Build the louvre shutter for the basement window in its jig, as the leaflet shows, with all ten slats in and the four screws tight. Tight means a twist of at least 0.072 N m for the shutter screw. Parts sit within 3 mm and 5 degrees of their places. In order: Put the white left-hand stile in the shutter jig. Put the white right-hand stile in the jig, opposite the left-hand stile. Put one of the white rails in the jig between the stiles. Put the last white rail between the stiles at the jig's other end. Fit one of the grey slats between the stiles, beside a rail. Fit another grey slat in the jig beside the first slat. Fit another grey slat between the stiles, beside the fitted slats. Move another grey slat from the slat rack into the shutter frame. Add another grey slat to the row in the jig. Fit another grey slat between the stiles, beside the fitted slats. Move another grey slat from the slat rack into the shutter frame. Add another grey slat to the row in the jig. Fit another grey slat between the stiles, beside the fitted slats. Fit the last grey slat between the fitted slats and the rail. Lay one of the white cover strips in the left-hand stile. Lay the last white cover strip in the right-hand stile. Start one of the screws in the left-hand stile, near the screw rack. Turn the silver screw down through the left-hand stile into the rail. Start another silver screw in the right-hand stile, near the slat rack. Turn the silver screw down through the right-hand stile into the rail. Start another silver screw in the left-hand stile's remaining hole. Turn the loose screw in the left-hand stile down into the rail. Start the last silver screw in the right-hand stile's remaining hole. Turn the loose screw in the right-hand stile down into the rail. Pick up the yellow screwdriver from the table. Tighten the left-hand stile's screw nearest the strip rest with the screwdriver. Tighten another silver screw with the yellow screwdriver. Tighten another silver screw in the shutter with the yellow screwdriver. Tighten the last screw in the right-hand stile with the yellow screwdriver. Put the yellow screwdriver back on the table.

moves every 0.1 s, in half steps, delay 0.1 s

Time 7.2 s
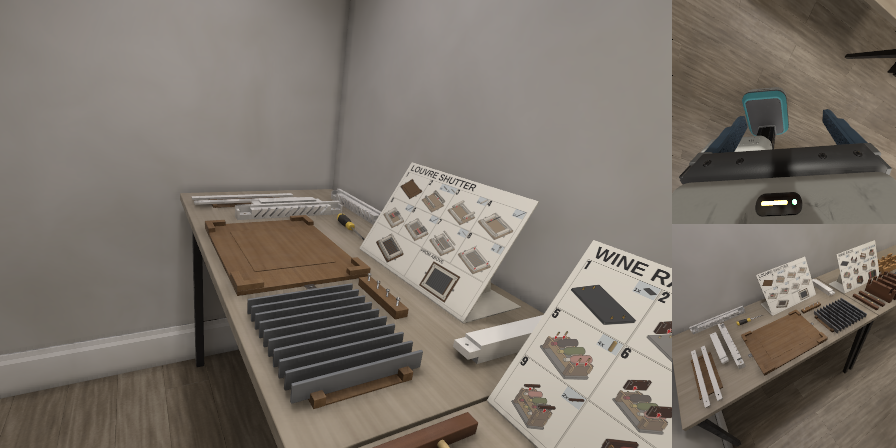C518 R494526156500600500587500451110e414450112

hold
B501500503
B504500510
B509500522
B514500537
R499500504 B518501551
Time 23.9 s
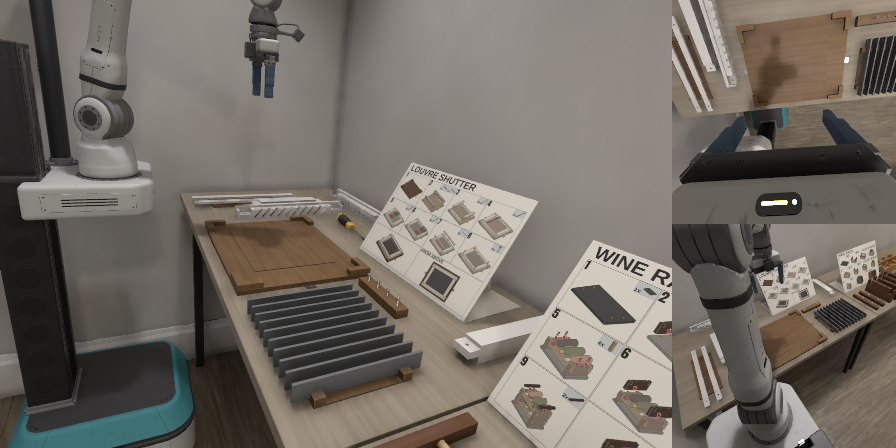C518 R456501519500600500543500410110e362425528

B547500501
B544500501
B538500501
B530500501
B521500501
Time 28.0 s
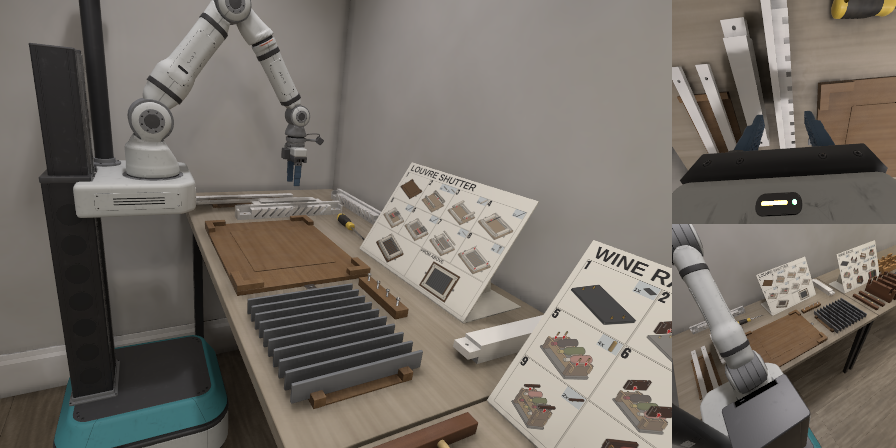C518 R469574594500600499545500411058e420442569

R500548502
R500556502502500498500
R500558500
R500560498
R500558500
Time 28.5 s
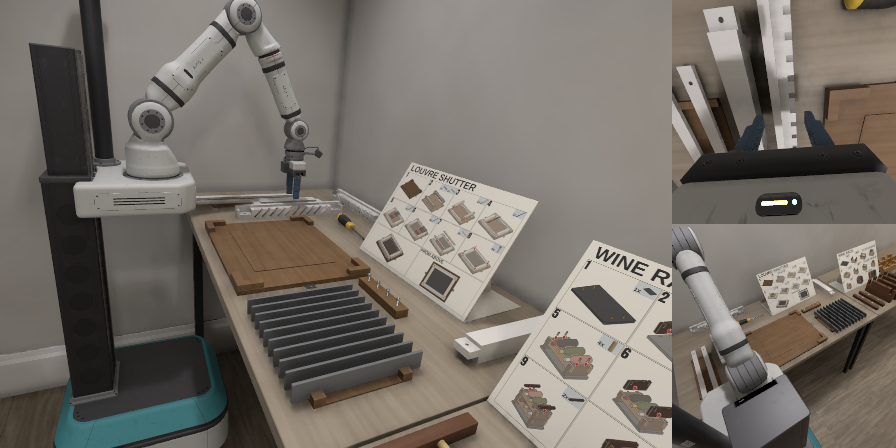C518 R469587595501600500545500411058e428448573

R500554502
R500546502
R500534500
R500524498
R500514498
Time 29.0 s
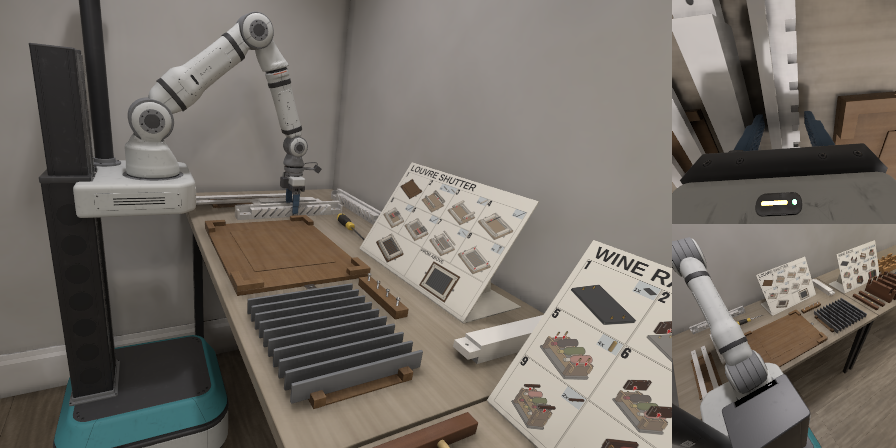C518 R469600595501600500545500411058e435457577

hold
hold
hold
R500498500500502500460
R500500500500502500460
R500500500500500500460
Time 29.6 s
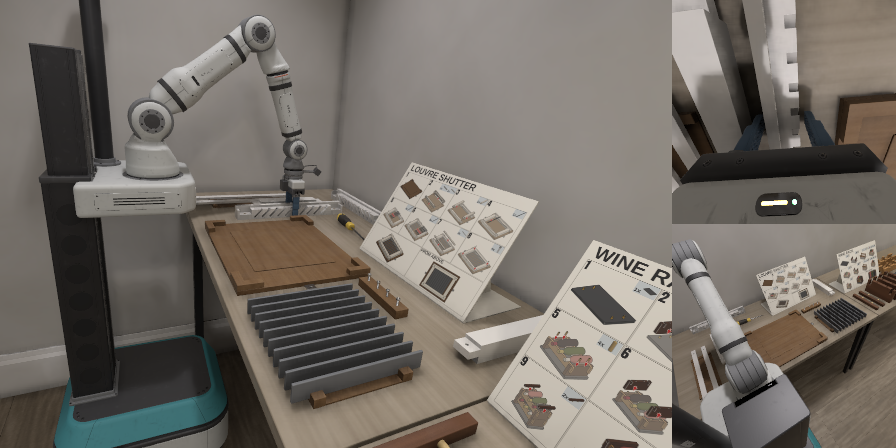C518 R469602595501600500544500410058e436458578

R498500500500498500460
R500498500500500500460
hold
hold
hold
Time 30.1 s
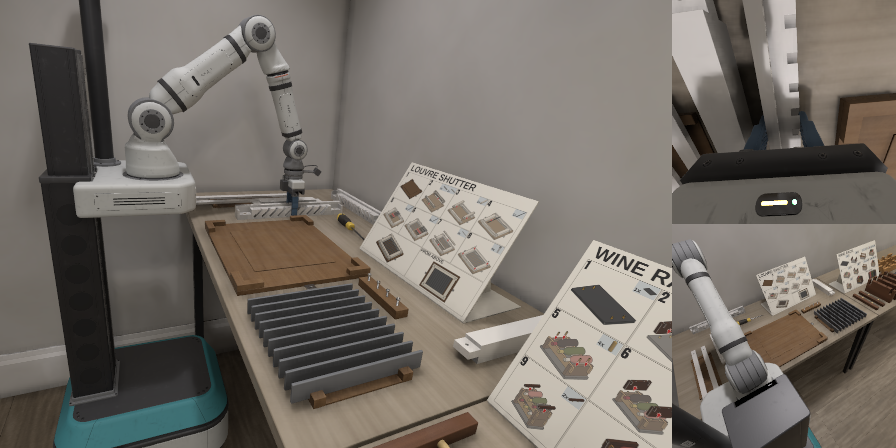C518 R470602595501600500544500410040e436458578

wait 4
R498482500
R500462500
R500440500
R500426500
R501422496500504500500
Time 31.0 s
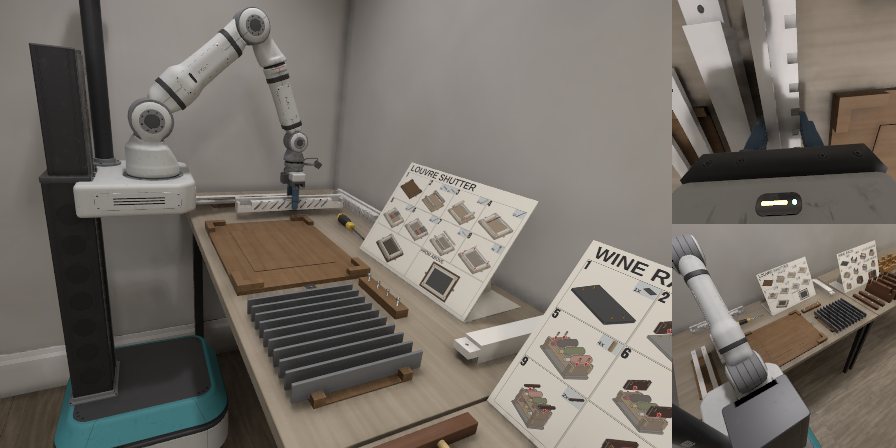C518 R469594595501600500544500410040e433453576

R500428490500508500500
R502450479500518500500
R503472471500526500500
R503488463500532500500
R503494459500536500500
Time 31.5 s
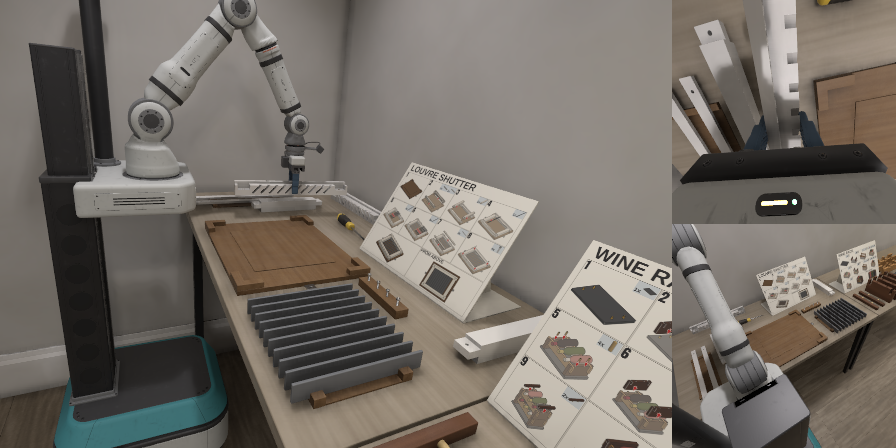C518 R470581590501600500531500405040e424444569

R502494457500536500500
R503494459500536500500
R503494459500536500500
R505496459500536500500
R505496459500534502500
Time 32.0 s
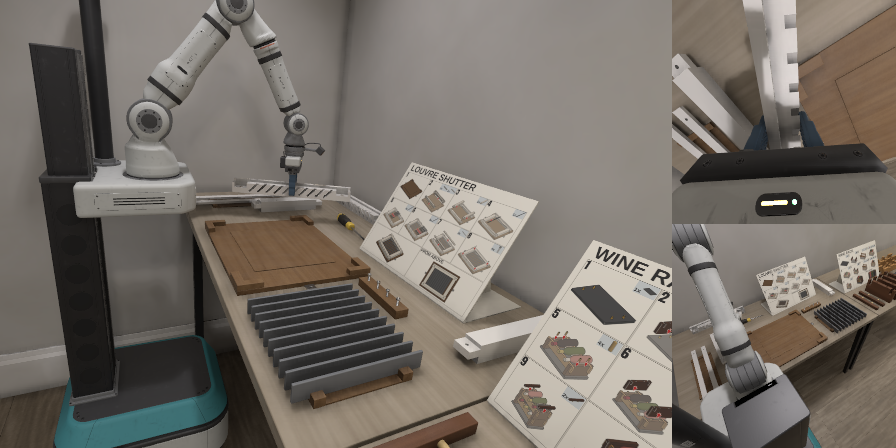C518 R470580579501600500498500400040e424442563

R504496457500536502500
R504496457498536500500
R505496459498536500500
R511496457500536500500
R518498452500536500500
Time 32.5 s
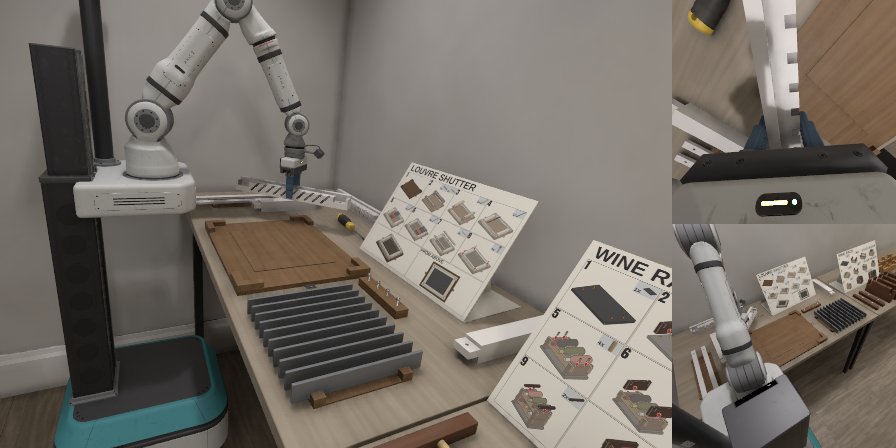C518 R471579569500600500466500406040e424441557

R527498444500534500500
R532498439500534500500
R541500434500534498500
R548502428498534498500
R554502425498534500500
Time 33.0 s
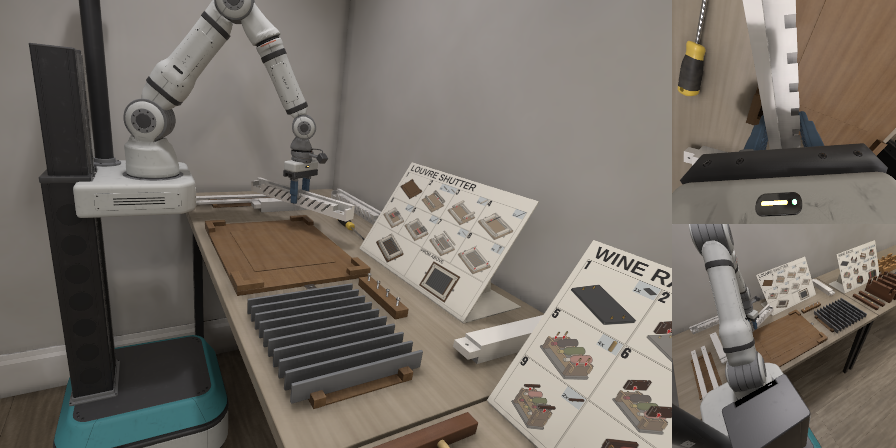C518 R478579555500600500441500420040e428443549

R557502425498536500500
R557504425500536500500
R556506425500534498500
R552510430500532498500
R546518439498528500500
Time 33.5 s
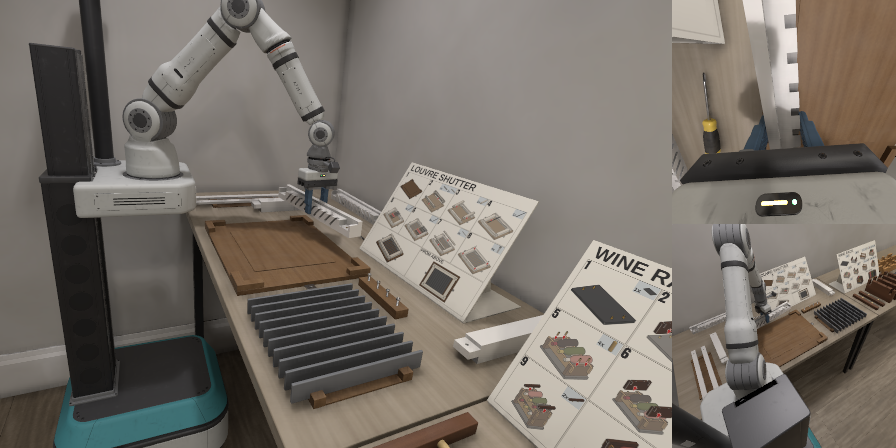C518 R493581534500600500417500445040e436448539

R531532460498518500500
R515544479500508498500
R503544493500504498500
R500536498
R500520502
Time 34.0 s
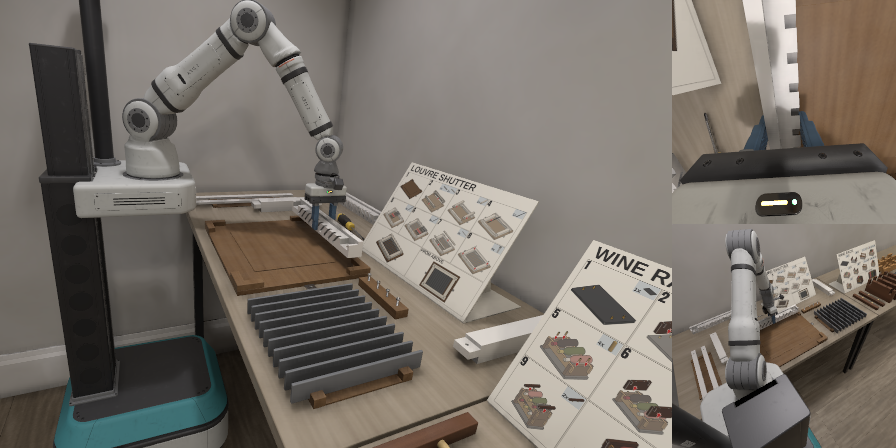C518 R499591526500600499410500455040e444457533

hold
hold
hold
R500502498
R500504498
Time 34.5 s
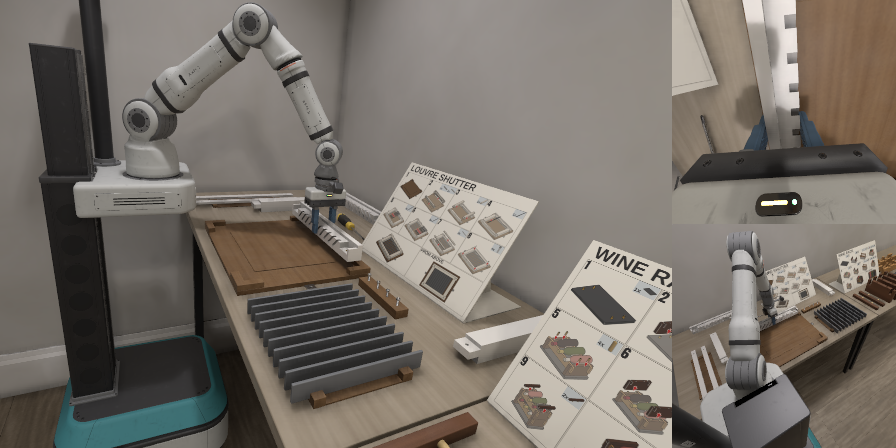C518 R499592526500600499411500455040e445458533

R497508496
R498510498
R498510498
R500506498
hold
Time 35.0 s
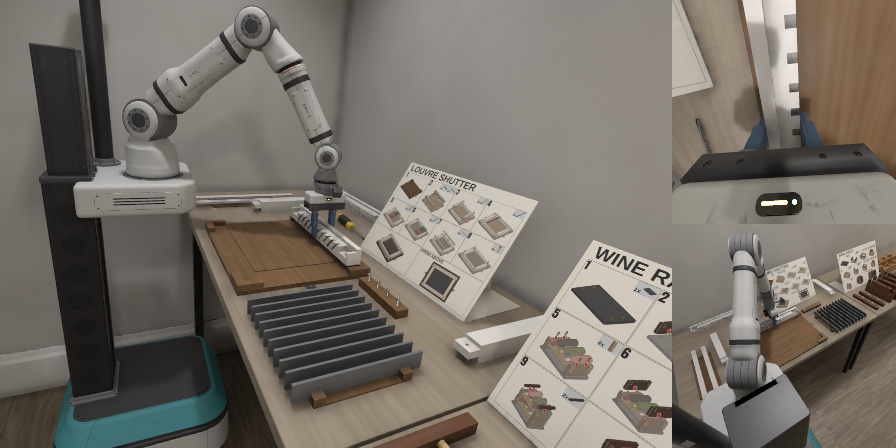C518 R498595526500600499411500455040e446460533

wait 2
R498498500
R498500500
R500502500
R500504500502500500500
R500504500
R498504498
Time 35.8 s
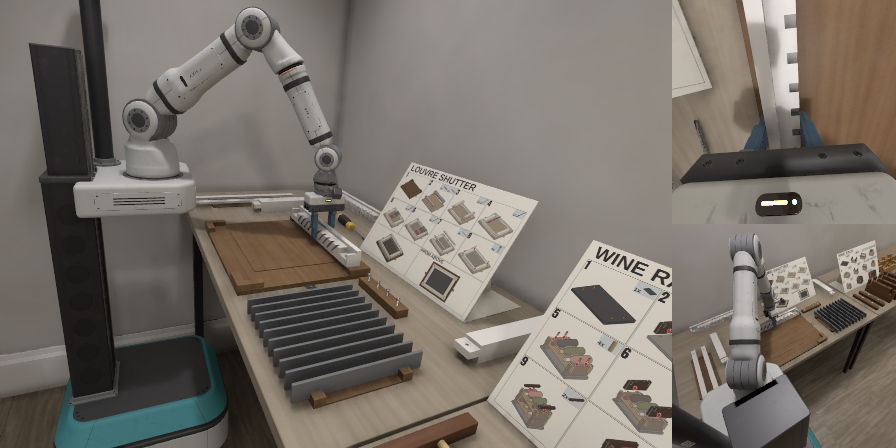C518 R499596525500600500411500455040e447460532

R500504498
R500506498502500500500
R500498500500500500500
hold
hold
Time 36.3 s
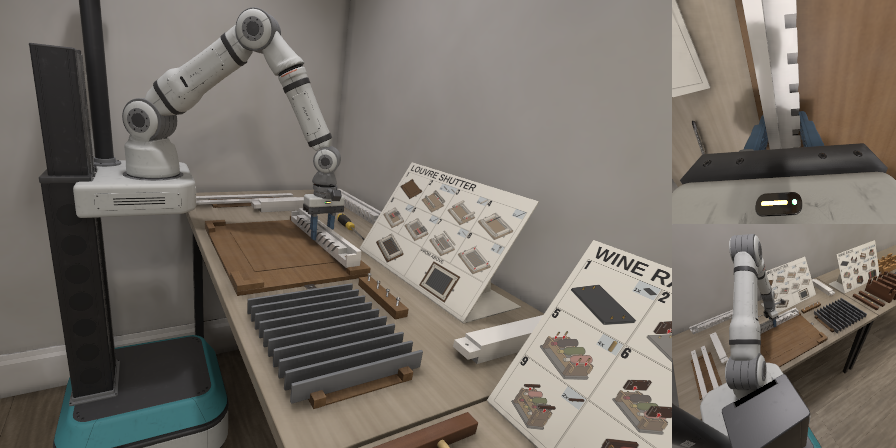C518 R498597525501600499411500455040e447461532

hold
hold
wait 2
R500498500502500500500
hold
R498498500
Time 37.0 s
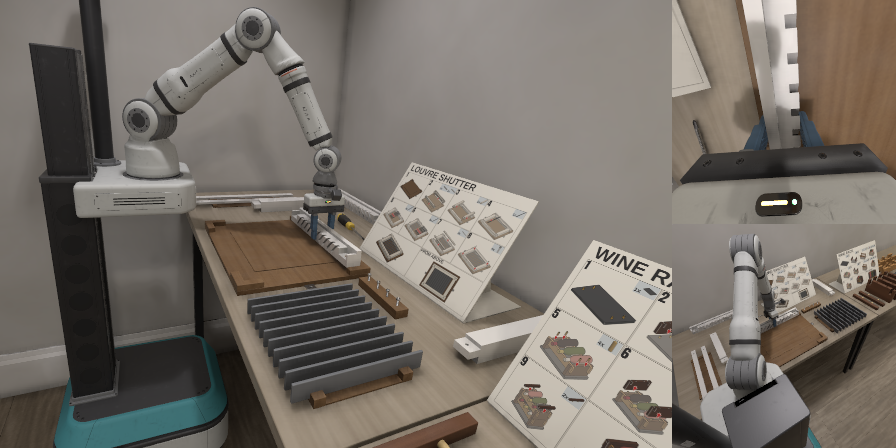C518 R498597525501600500411501455040e447461532

R498500502
hold
R500500500502500502500
R500502500
hold
